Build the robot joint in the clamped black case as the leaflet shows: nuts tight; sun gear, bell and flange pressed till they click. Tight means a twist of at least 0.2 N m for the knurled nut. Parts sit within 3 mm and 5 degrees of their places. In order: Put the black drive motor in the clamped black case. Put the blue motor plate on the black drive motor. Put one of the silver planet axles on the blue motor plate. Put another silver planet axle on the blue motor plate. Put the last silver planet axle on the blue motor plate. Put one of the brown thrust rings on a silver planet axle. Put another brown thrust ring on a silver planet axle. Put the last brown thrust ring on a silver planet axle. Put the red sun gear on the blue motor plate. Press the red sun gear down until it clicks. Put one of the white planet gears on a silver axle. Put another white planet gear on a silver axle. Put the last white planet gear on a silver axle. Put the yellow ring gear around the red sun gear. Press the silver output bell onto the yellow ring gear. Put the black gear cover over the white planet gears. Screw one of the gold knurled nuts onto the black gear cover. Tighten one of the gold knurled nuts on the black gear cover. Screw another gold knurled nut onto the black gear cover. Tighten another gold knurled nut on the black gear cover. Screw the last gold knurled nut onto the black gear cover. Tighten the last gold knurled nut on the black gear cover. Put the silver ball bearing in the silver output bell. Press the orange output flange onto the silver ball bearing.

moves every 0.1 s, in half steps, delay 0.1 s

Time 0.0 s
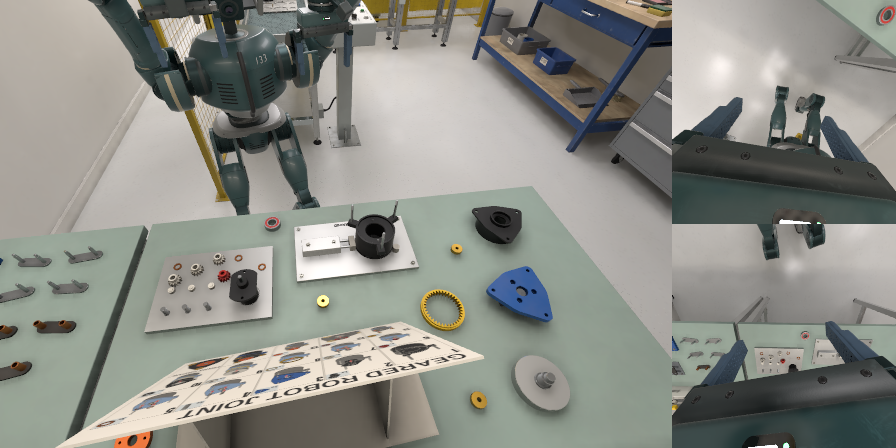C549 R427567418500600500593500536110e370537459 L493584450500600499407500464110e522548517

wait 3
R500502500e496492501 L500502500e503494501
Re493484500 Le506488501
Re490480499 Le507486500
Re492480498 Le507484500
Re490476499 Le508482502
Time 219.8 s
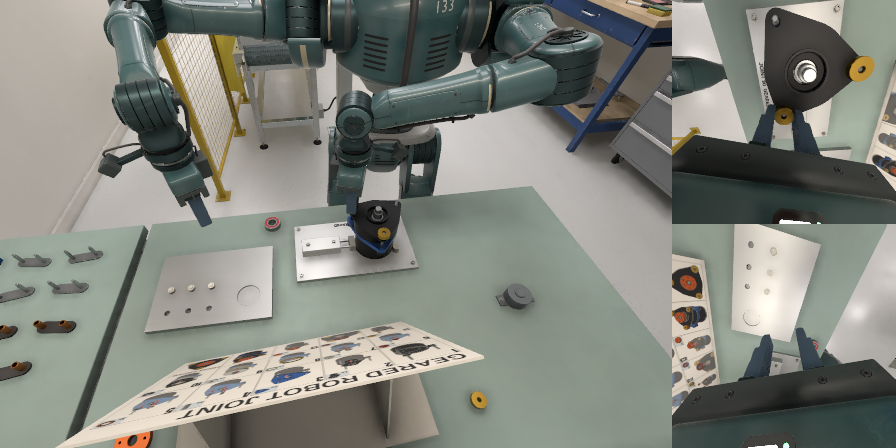C549 R437608346500600500444500583034e410543415 L508623367500600500471500404024e581549363

L503498501502610499500
L501498502502612499500
L501498502502612499500
L501498502502612499500
L501498502502612499500
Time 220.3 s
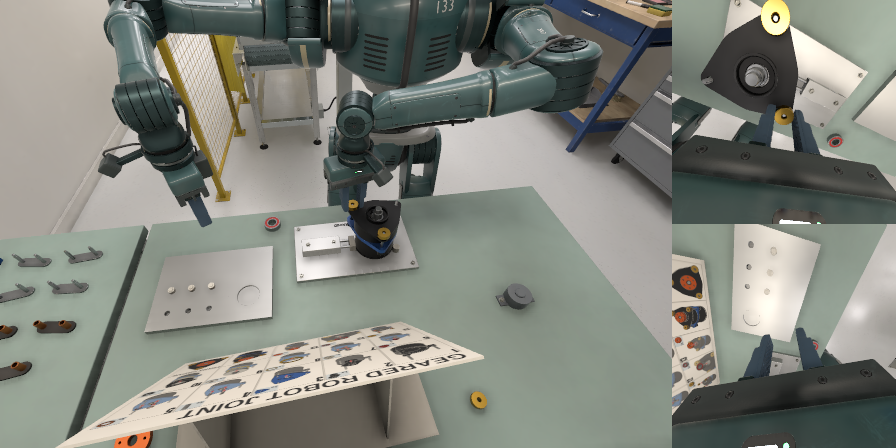C549 R437608346500600500444500583034e410543415 L508623367499600500403499476024e582552363

L501498502502612499500
L501498502501612497500
L500498500501610497500
L500498500502612499500
L500498500502612499500
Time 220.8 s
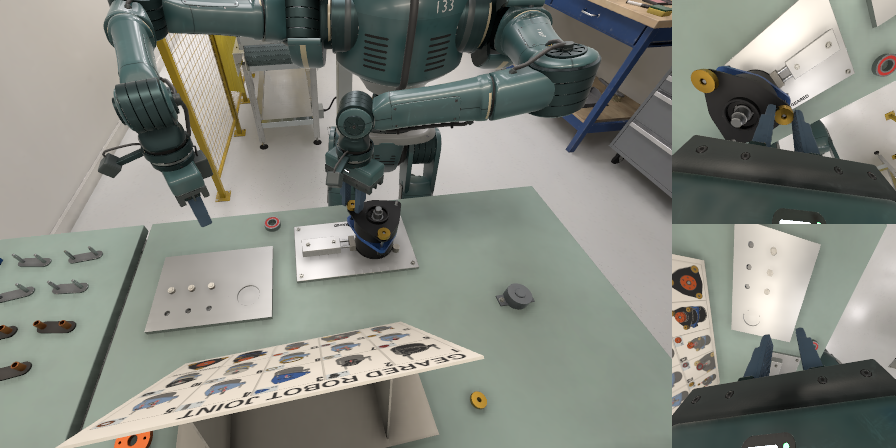C549 R437608346500600500444500583034e410543415 L508623367500600500430500572024e582553363

L501498502502604499500e496494501
L501498502500564500500
L501498502500524500500
L501498502500504500500
hold
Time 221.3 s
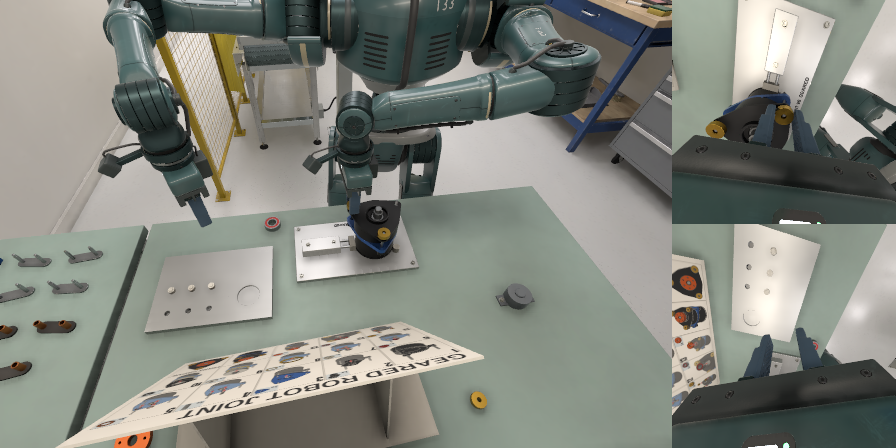C549 R437608346500600500444500583034e410542415 L508623367500600500484500599024e582553363

L500498500500492500510
L500498500500454500507
L500498500500412500500
L500500500500392500500
L500500500497388499500
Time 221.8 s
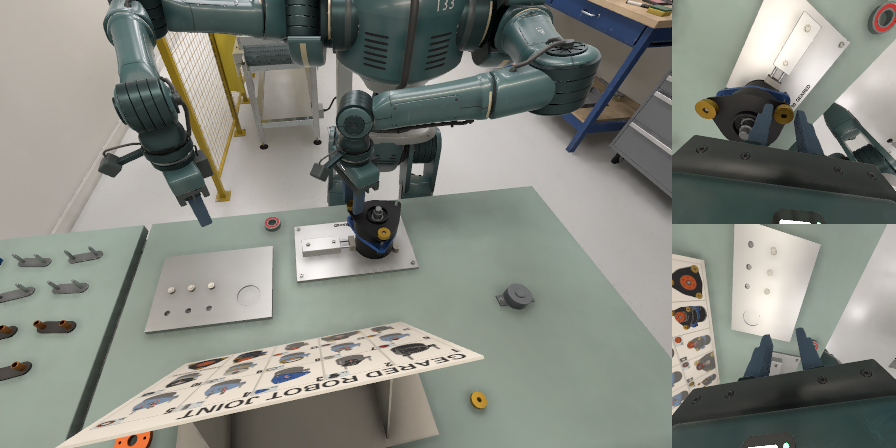C549 R437608346500600500444500583034e410542415 L508622367500600500444500583031e582553363

L500500500497388499500
L500500500498388501500
L500500500500388500500
L502500499500390500500
L500500500498388501500e498490501
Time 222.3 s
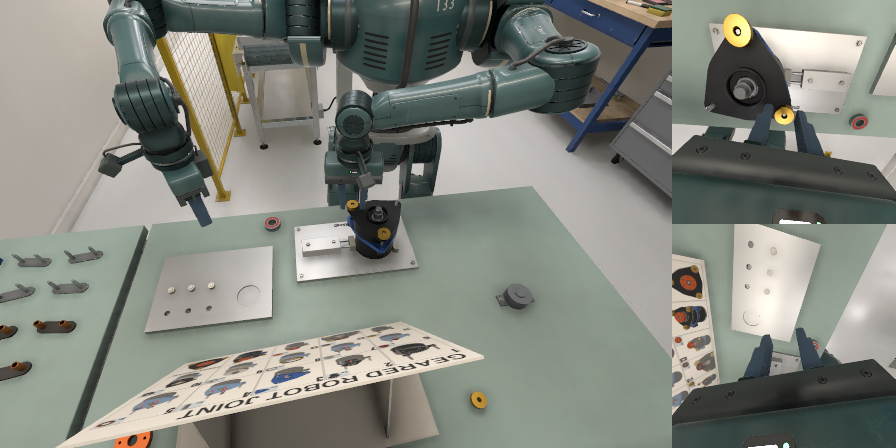C549 R437608346500600500444500583034e410542415 L508622367500600500400500492031e582552363

L500500500498390501500
L500500500500390500500
L500500500498388501500
L500500500498388501500
L500500500498390501500e498490501
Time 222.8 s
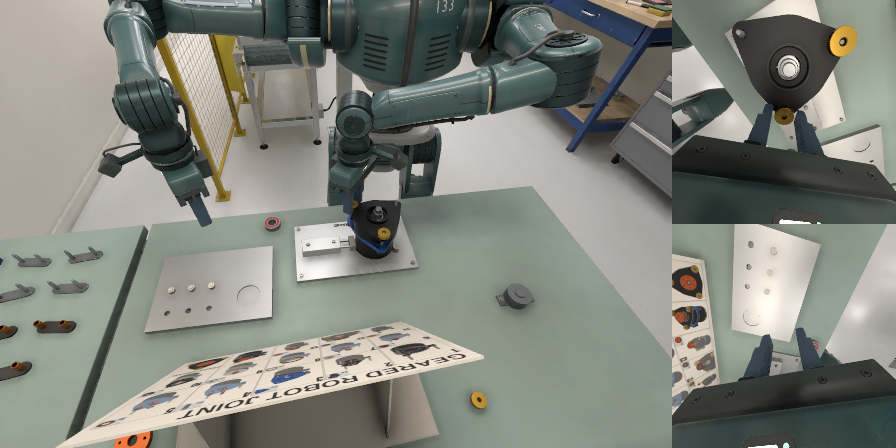C549 R437608346500600500444500583034e410543415 L508623367500600500456500410031e581550363

L500500500500390500500
L500500500500388500500
L500500500498388501500
L500500500498388501500e497486502
L500500500500388500500
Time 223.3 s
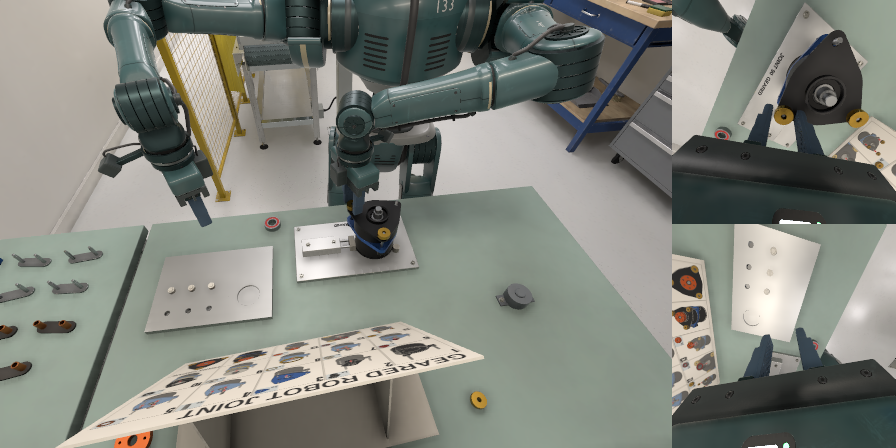C549 R437608346500600500444500583034e410543415 L508623367500600500555500416031e581548363

L500500500500388500500
L500500500500388500500
L500498500500388500500
L500498500499388498500
L500500500497402499484
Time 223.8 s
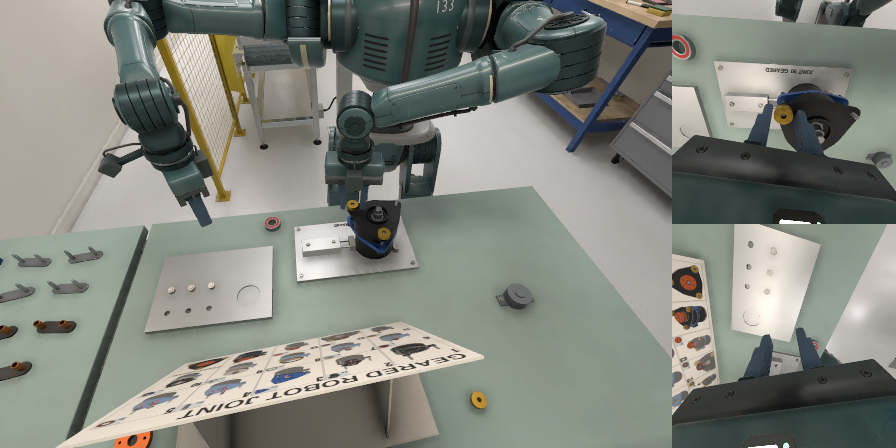C549 R437608346500600500444500583034e410543415 L508622367500600500600500506031e580545364

L500500500500480500500
L500500500500564500500
L501500502502604499500
L501500502502612499500
L501500502502612499500
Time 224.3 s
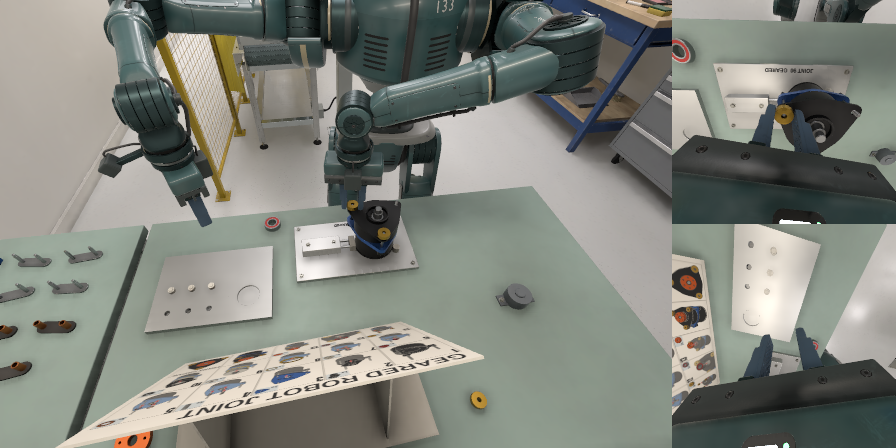C549 R437608346500600500444500583034e410543415 L508623367500600500598500481025e580545364

L501500502502612499500
L501500502502610499500e500502500
L501500502502612499500
L501500502502612499500
L501500502502612499500
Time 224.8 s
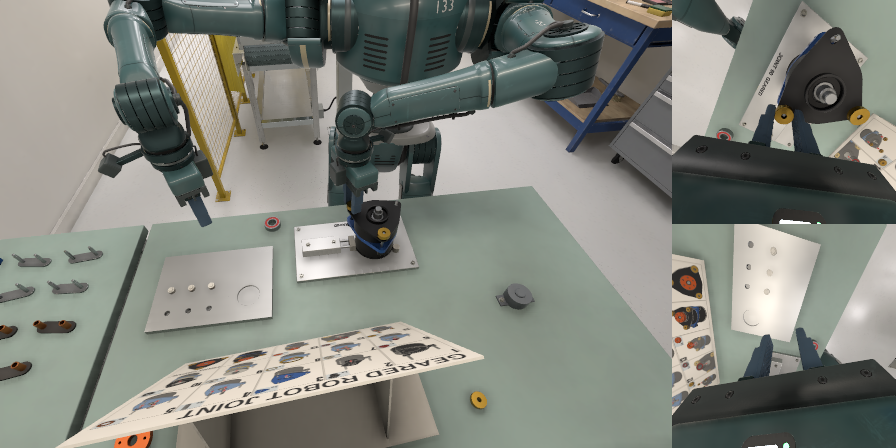C549 R437608346500600500444500583034e410543415 L508623367500600500533500406025e581547363

L501500502502612499500
L501500502502610499500
L501500502502612499500
L501500502502610499500
L501500502503612498500
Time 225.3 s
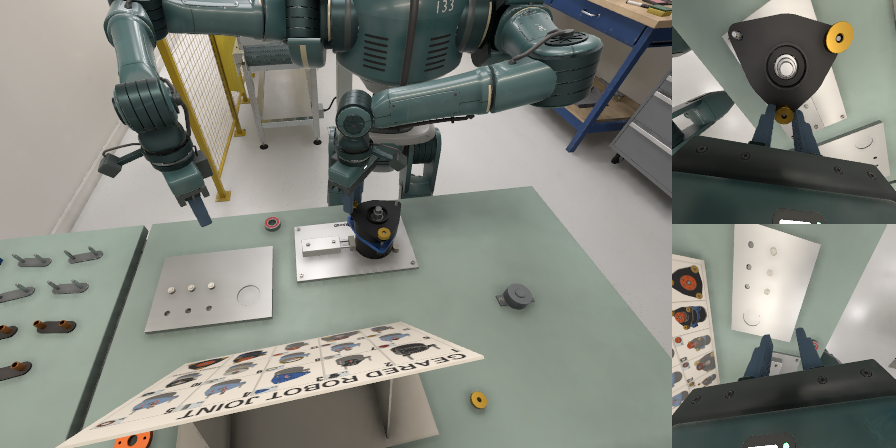C549 R437608346500600500444500583034e410543415 L508623367500600499436499423025e581550363

L501500502503614498500
L501500502503614498500
L501500502502612499500
L501500502502612499500
L501500502502612499500
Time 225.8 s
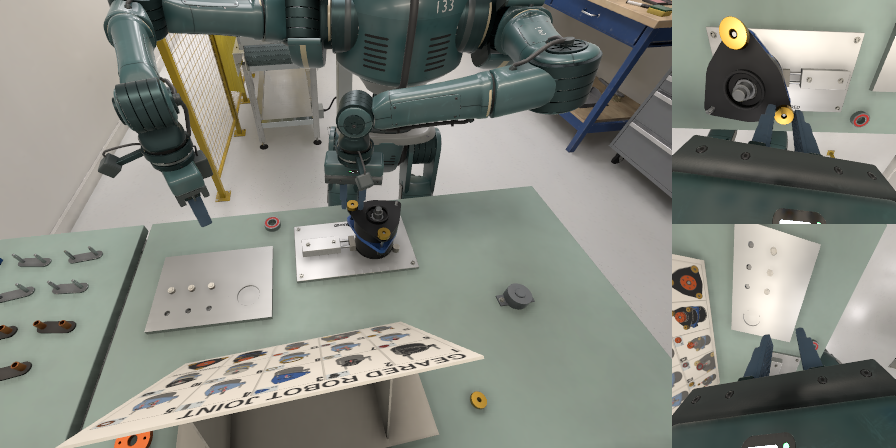C549 R437608346500600500444500583034e410543415 L508623367499600500401500517025e582552363

L501500502502614499500
L501500502502612499500
L500500500502612499500
L500500500502604499500
L500500500500566500500
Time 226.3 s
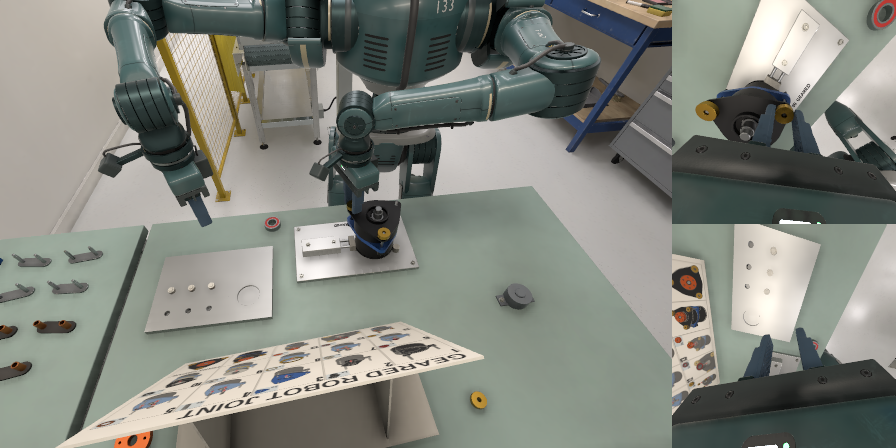C549 R437608346500600500444500583034e410543415 L508623367500600501465499594024e582554363

L500500500500524500500
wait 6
L498502501
hold
hold
L500502500498456501510
L500502500498412501507e496490501
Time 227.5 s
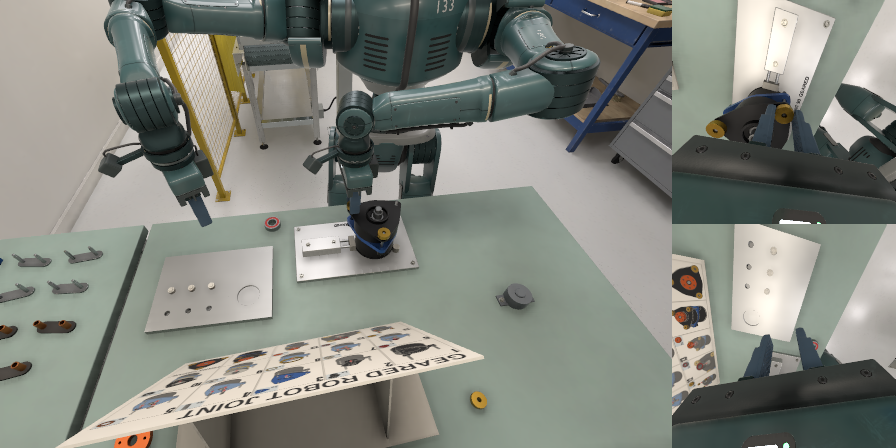C549 R437608346500600500444500583034e410543415 L508623367500600500484500599024e582554363

L500500500499394498500
L500498500500394500500
L500500500498392501500
L500500500498392501500
L500500500498392501500
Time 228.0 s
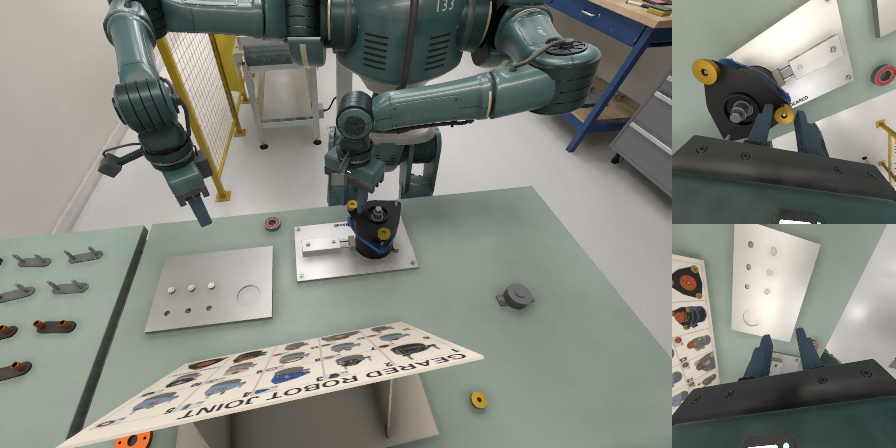C549 R437608346500600500444500583034e410543415 L508623367500600500412500547031e582552363

L500500500500394500500
L501500497500392500500
L500500500500400500500
L500500500500438500500
L500500500500476500500
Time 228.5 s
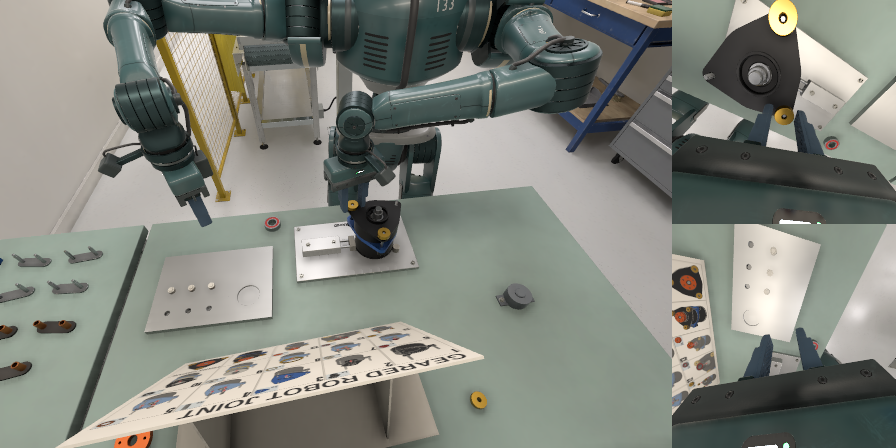C549 R437608346500600500444500583034e410543415 L508623367500600500412500453031e582552363

L500500500
L500500500500500500484
hold
hold
hold
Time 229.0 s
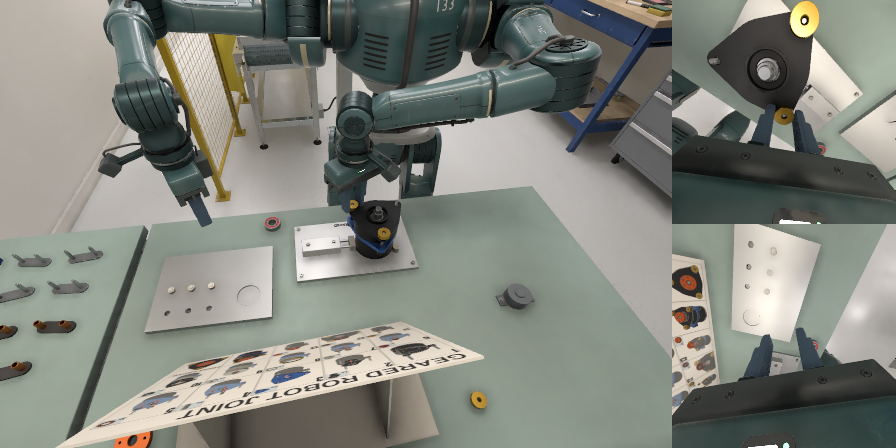C549 R437608346500600500444500583034e410543415 L508623367500600500417500444025e582552363

L501500502500508500500
L501500502500546500500
L501500502500586500500
L501500502502608499500
L501500502502610499500
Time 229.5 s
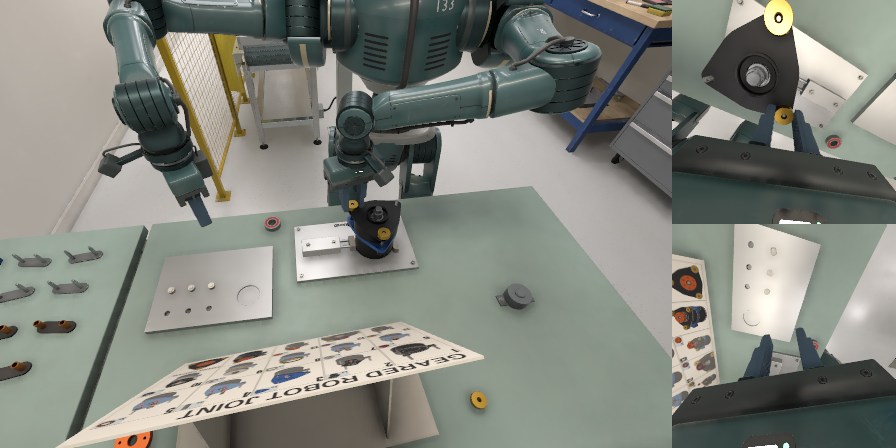C549 R437608346500600500444500583034e410543415 L508623367500600500404500473025e582552363

L501500502502612499500
L501500502502604499500
L500500500500566500500
L500500500500524500500
L500500500
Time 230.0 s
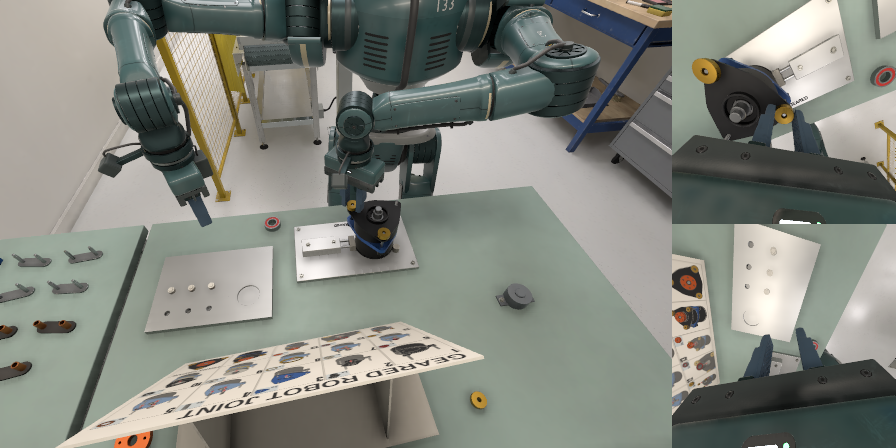C549 R437608346500600500444500583034e410543415 L508623367500600500418500557025e582553363

hold
L500500500500508500500
L500500500500544500500
L500500500500584500500
L500500500500604500500
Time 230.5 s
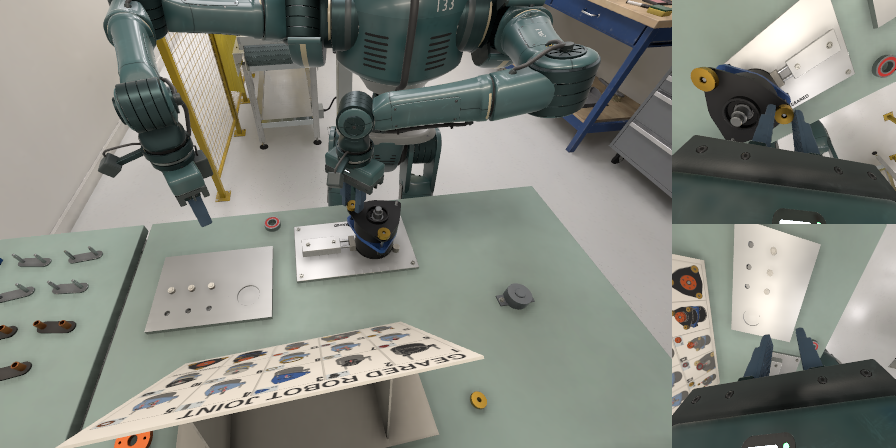C549 R437608346500600500444500583034e410543415 L508623367500600500427500568024e582554363

L500500500500600500500
L500500500500564500500
L500500500500524500500
hold
hold
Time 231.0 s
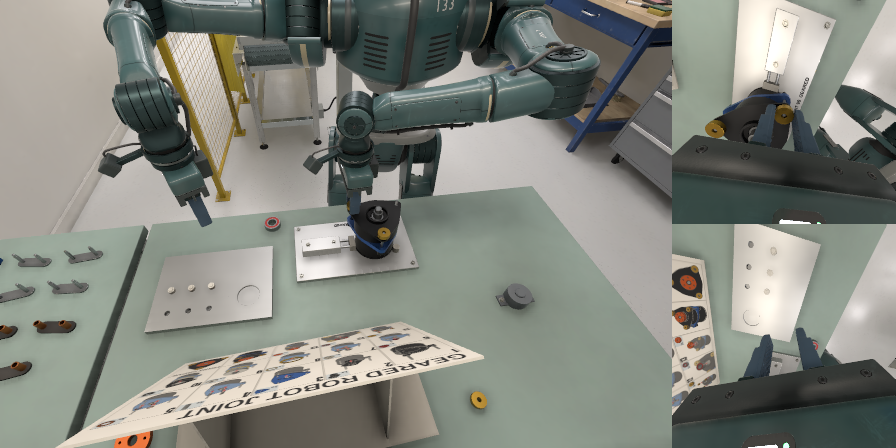C549 R437608346500600500444500583034e410543415 L508623367500600500483500599024e582554363

L500500500500502500510
L500500500500502500509
hold
hold
hold
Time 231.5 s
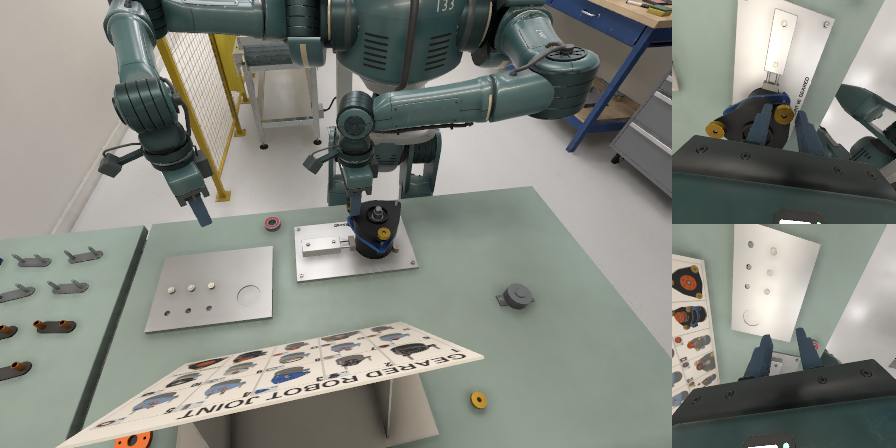C549 R437608346500600500444500583034e410543415 L508623367500600500484500599033e582554363

hold
L500492500
L500480500
L500466500
L500454500
L500444500
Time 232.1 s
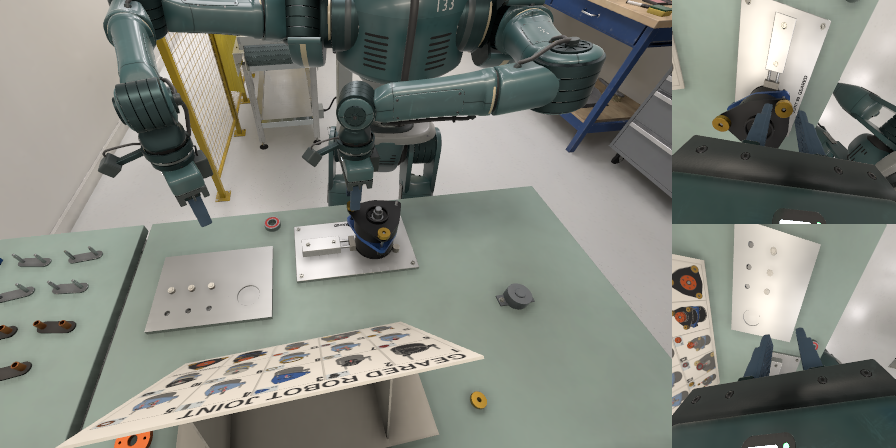C549 R437608346500600500444500583034e410543415 L508616367500600500484500599033e583551363

L498440501e501462504
L500460500
hold
hold
hold
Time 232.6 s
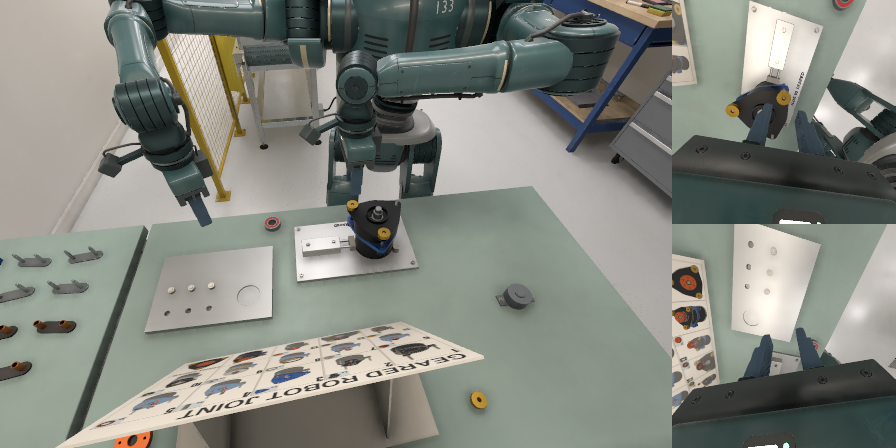C549 R437608346500600500444500583034e410543415 L508608367500600500484500599033e583545363

hold
B500499499
B505495489
B512487472
B518478456
B521474448
B521475450
